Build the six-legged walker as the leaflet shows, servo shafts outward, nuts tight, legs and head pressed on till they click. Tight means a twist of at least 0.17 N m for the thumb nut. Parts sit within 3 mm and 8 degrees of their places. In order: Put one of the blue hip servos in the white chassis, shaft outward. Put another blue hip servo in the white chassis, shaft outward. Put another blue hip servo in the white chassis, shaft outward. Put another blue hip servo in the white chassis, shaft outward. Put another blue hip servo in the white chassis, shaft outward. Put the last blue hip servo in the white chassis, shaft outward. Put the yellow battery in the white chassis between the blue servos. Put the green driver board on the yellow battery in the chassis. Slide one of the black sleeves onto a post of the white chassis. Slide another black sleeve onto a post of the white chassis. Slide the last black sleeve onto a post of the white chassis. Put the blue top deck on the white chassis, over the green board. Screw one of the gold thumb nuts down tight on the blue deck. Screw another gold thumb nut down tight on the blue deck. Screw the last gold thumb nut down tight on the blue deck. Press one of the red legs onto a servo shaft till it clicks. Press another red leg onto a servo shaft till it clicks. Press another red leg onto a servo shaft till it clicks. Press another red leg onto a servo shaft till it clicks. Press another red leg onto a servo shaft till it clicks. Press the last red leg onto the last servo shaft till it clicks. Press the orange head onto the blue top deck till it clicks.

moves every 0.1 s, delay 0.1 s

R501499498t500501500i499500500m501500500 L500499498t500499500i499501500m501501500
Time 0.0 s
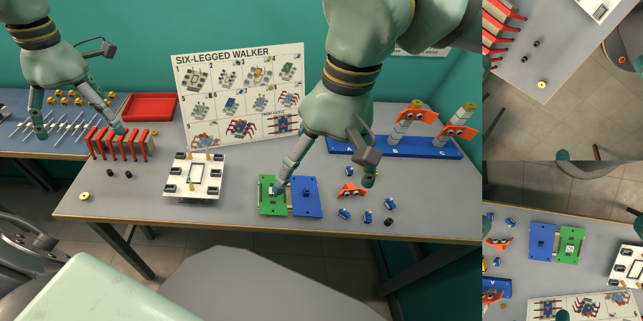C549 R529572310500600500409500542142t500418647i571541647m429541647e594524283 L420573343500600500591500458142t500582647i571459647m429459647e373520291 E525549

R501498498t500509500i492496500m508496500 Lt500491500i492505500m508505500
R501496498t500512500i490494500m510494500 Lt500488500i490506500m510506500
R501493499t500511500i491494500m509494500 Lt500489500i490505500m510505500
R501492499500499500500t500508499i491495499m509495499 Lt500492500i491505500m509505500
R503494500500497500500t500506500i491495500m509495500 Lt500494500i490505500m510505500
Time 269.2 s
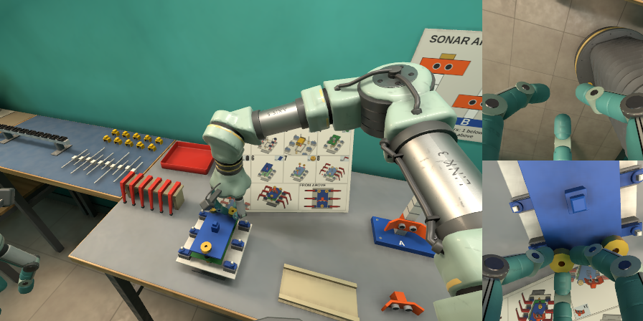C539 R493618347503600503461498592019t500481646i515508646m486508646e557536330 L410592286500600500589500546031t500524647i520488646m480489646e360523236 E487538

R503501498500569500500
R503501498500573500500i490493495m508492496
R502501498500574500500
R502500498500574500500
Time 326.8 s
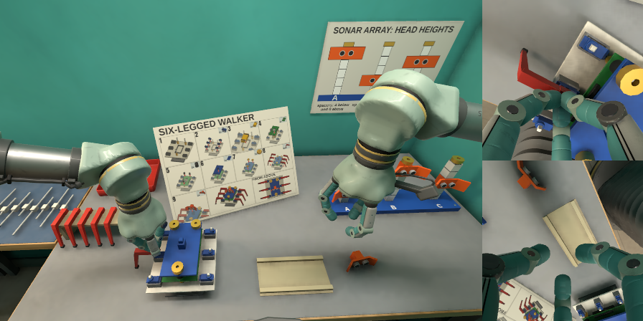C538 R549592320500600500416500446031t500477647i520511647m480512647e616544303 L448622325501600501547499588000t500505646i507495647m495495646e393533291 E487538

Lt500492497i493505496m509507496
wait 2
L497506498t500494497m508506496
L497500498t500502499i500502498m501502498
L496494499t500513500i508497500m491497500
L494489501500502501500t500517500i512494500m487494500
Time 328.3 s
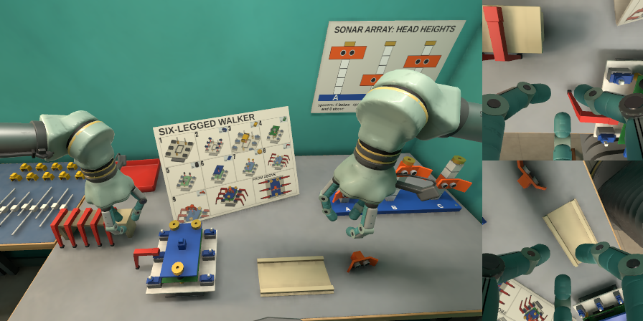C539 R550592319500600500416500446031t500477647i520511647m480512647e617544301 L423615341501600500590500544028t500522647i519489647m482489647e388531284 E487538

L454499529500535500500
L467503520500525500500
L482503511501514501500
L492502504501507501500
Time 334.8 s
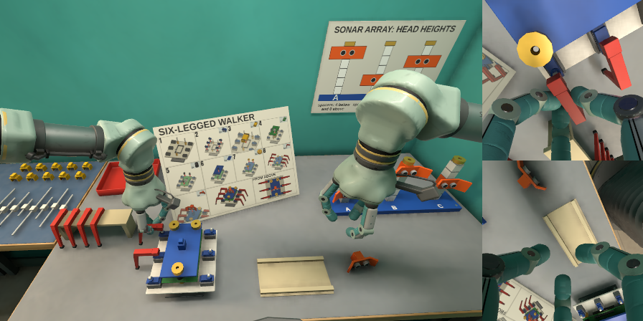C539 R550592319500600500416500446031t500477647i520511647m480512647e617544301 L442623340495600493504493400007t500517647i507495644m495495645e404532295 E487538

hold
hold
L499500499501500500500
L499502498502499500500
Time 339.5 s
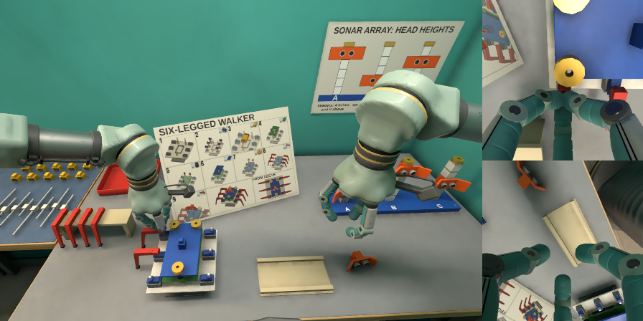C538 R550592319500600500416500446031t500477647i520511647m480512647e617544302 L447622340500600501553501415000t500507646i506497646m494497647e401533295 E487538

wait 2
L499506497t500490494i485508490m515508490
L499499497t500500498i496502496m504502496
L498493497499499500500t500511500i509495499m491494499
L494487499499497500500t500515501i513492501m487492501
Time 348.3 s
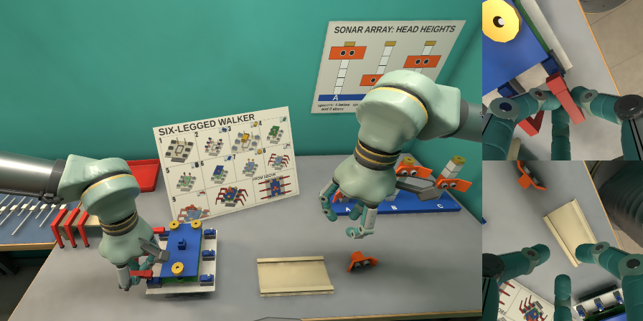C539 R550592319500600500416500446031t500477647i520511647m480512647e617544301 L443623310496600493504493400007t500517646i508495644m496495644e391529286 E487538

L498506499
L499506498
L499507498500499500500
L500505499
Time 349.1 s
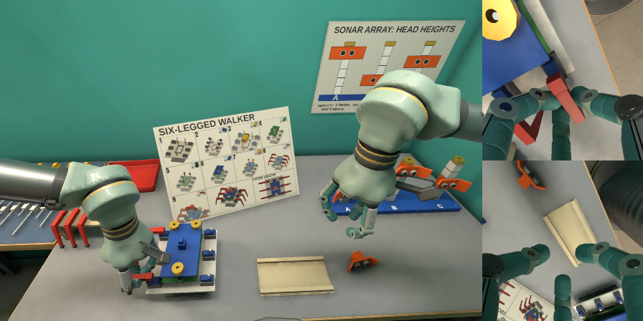C539 R550592319500600500416500446031t500477647i520511647m480512647e617544301 L443626310497600493507494400008t500519647i508495644m495495645e391531287 E487538

hold
Lt500490496i497504498m505507496
Lt500498499i499501499m501502499
Lt500501500i501499500m499500500
Lt500502500i502499500m498499500
Lt500503500i503498500m497499500
Lt500503500i504498500m496498500
Li503499500
L499499498t500501500i503499501m493497501
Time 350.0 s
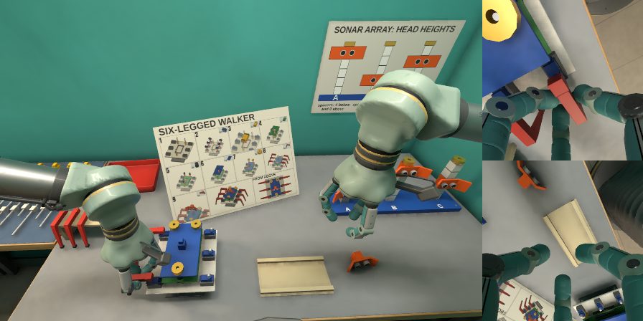C539 R550592319500600500416500446031t500477647i520511647m480512647e617544301 L443627310497600493507494400015t500522647i512493644m492493645e391531287 E487538

L499497498t500498500i504498502m492497502
L499492498i504498502
L499486499i504498502m495498501e501489497
L500482499
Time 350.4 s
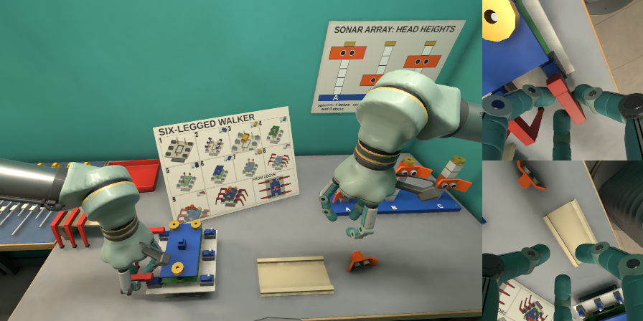C539 R550592319500600500416500446031t500477647i520511647m480512647e617544301 L443626310497600493507494400023t500521647i516491646m484490646e391530287 E487538

L500482499
L500487498i501499500m499500500
hold
hold
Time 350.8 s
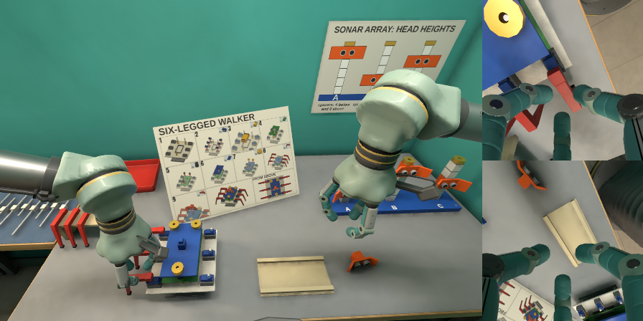C539 R550592319500600500416500446031t500477647i520511647m480512647e617544301 L443621310496600494507494400025t500521647i517490646m482489646e391526285 E487538

hold
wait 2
L502499498501494500500t500494500i496502500m504503500
L505500498502487500500
L507500497503481499500t500494500i496502500
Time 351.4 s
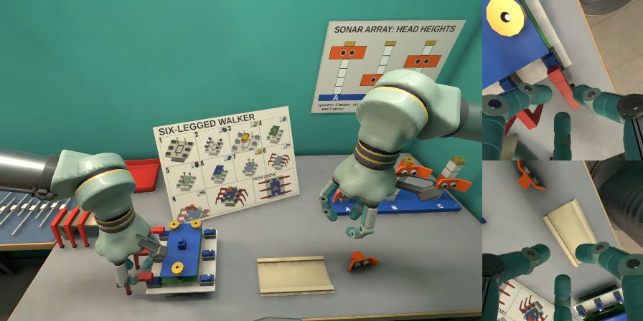C539 R550592319500600500416500446031t500477647i520511647m480512647e617544301 L443620310497600494510494401022t500518647i516490646m483491647e391526285 E487538

L508500497504478499500t500494500i496503500m504502500
L508499496504477499500t500494500i496503500m504502500
L509500496504477499500t500494500i496503500m504502500
L508500496503478499500t500494500i496503500m505503500
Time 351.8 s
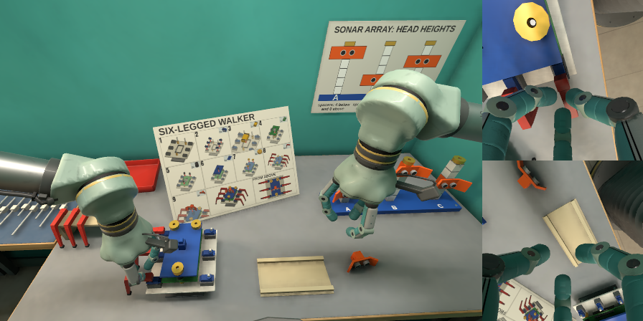C539 R550592319500600500416500446031t500477647i520511647m480512647e617544301 L446621309499600497534498406009t500510647i512493647m488493647e390528286 E487538

L508500497503481499500t500495500i496502500m505503500
L505502498502487499500i496502500m505503500
L502505498i495503500m505503500
L500508498t500498499i495503499m505503499
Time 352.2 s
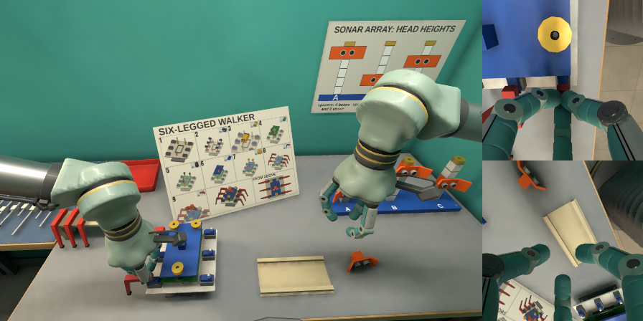C539 R550592319500600500416500446031t500477647i520511647m480512647e617544301 L448621309500600500552500415001t500506648i508495647m492495648e390529286 E487538

L499509498t500494497i495503497m506504496
L499513498t500490495i489506493m511506493
L499515498t500485491i484510488m518510488
Lt500485492i485510489m516510489
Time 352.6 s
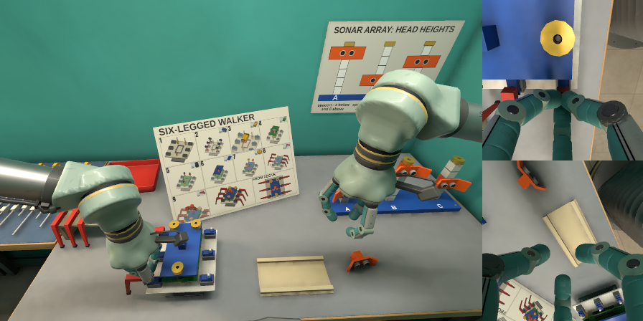C538 R550592319500600500416500446031t500477647i520511647m480512647e617544302 L448622309500600501553500415000t500505647i506495647m494495647e390530287 E487538

Lt500487493i485510490
Lt500486493i484510489m517511489
hold
hold
L497506499t500487493
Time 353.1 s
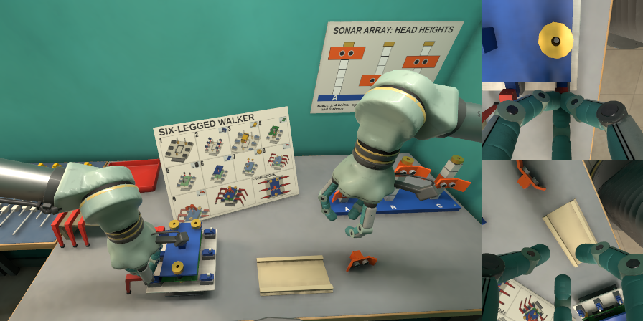C538 R549592320500600500416500446031t500477647i520511647m480512647e616544303 L448622310500600500553500415000t500504646i506495646m494495646e390531288 E487538

L497499500t500494495i491507493m510507493
L497494500500499500500t500507499i503500498m497500498
L494489502500498500500t500516500i512494500m488494500
L485483508500493500500t500515501i512493501m487493501
L473481516500487500500t500511501
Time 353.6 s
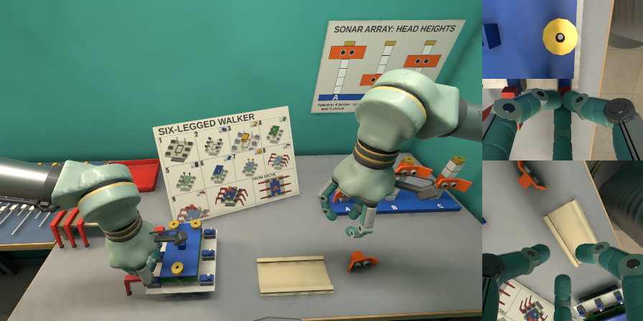C539 R550592319500600500416500446031t500477647i520511647m480512647e617544301 L448621309500600500554500416012t500515646i512493645m489493645e389529285 E487538

L459484527500479500500m495497501
L449489535500474500500
L442493541500470500500
L439495542500469501500
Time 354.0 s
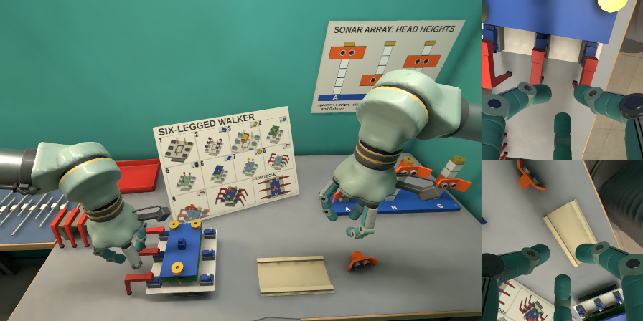C539 R550592319500600500416500446031t500477647i520511647m480512647e617544301 L435616319501600500572499431028t500522647i519489647m481489647e383528279 E487538

L439495542500469501500
L439495541501469501500
L440495542501469500500
L440496541501469500500
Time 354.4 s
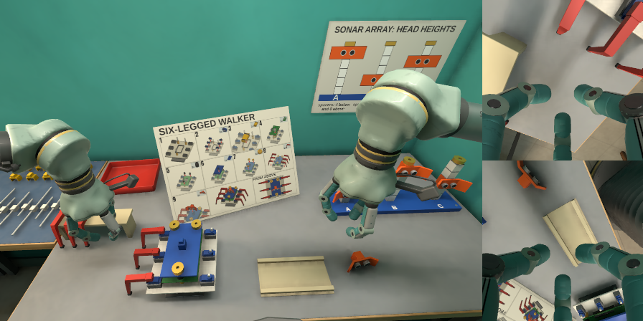C539 R550592319500600500416500446031t500477647i520511647m480512647e617544301 L415615333500600500592500460028t500522647i519489647m481489647e380531277 E487538

L442497540500470500500
L445498538500472501500
L457501530500478501500
L469503521501484501500
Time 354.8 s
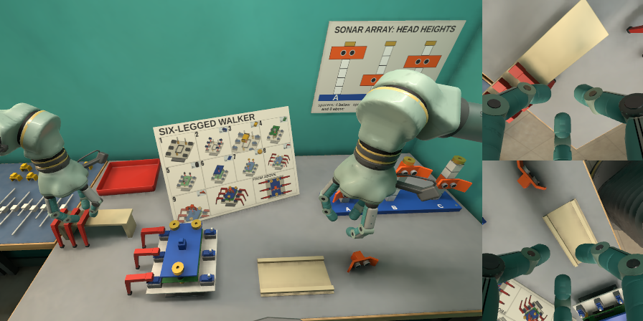C539 R550592319500600500416500446031t500477647i520511647m480512647e617544301 L396614347501600499600499493028t500522647i519489647m481489647e382535281 E487538

L484503510
L492501503501496501500
hold
L500499499
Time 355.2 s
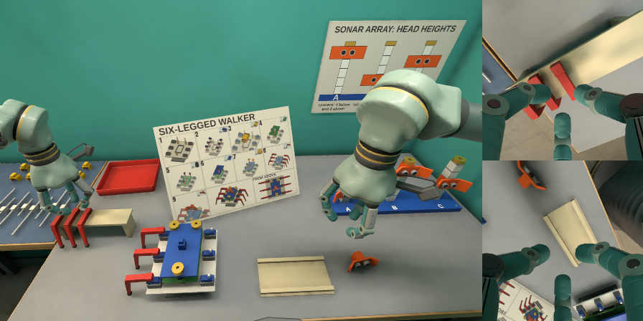C539 R550592319500600500416500446031t500477647i520511647m480512647e617544301 L390615351500600500600500503028t500522647i519489647m481489647e383537282 E487538

hold
hold
hold
L500512499
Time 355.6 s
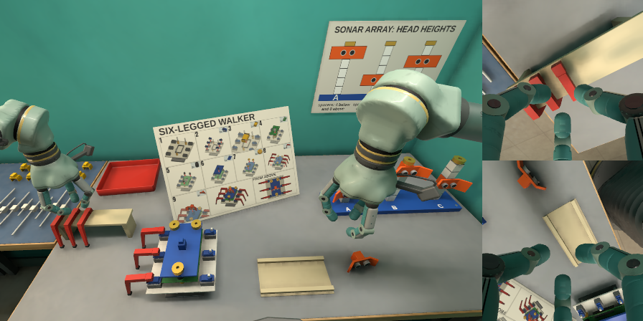C539 R550592319500600500416500446031t500477647i520511647m480512647e617544301 L390615351500600500600500504028t500522647i519489647m481489647e384537283 E487538

L500524499500499500500
L500531499
L500528499
L500517499
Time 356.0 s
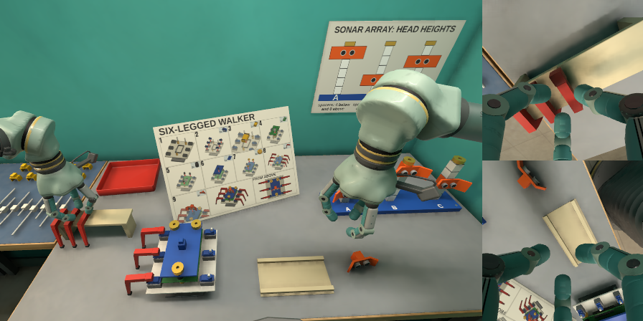C539 R550592319500600500416500446031t500477647i520511647m480512647e617544301 L390624351500600500600500504028t500522647i519489647m481489647e384542284 E487538

L500508498
hold
hold
hold
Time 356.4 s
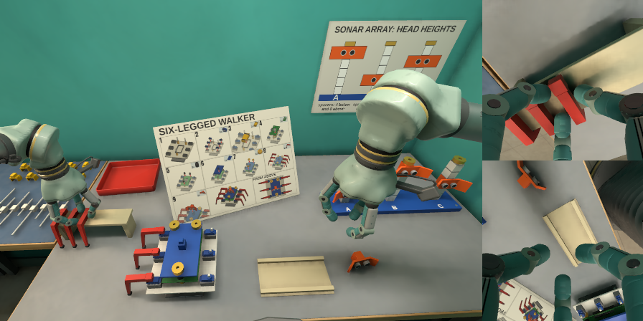C539 R550592319500600500416500446031t500477647i520511647m480512647e617544301 L390626351500600500600500505028t500522647i519489647m481489647e384544284 E487538

hold
Lt500495500i496503500m505503500
hold
Lt500495500i496503500m505503500
Lt500495500i495503500m505503500
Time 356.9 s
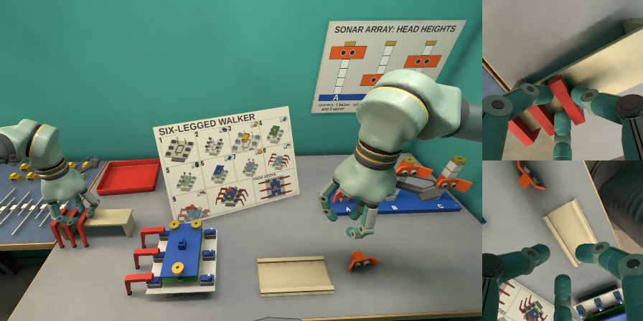C539 R550592319500600500416500446031t500477647i520511647m480512647e617544301 L390626351500600500600500504020t500518647i516491647m485491647e384544284 E487538

Lt500500499i499500500m505503500
Lt500501499m506504499
Lm506504499
Lt500499500i498502499m502502499
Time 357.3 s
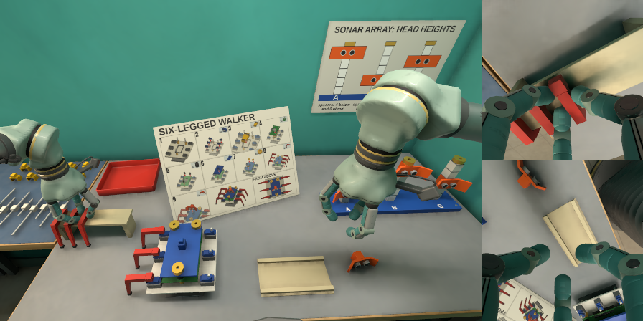C539 R550592319500600500416500446031t500477647i520511647m480512647e617544301 L390626351500600500600500504017t500519647i515491647m490493647e384544284 E487538

Lt500495498i494504497m503503497
Lt500494498
L500499493i497503498m502503498
L501499484t500496499i499502500
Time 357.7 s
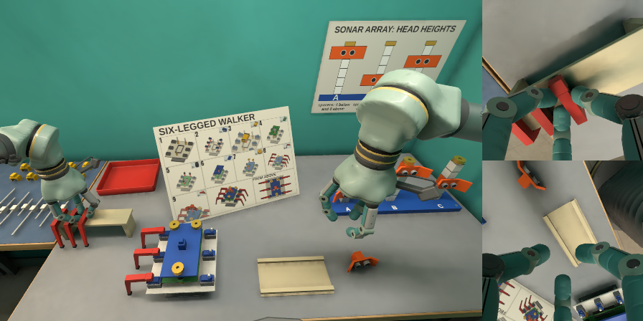C539 R550592319500600500416500446031t500477647i520511647m480512647e617544301 L390626351500600500600500504013t500518646i512492646m491494646e384544284 E487538

L501499474e485491484
L501498468
L501501470503500500500
L500505477508500500500t500496498i499503499
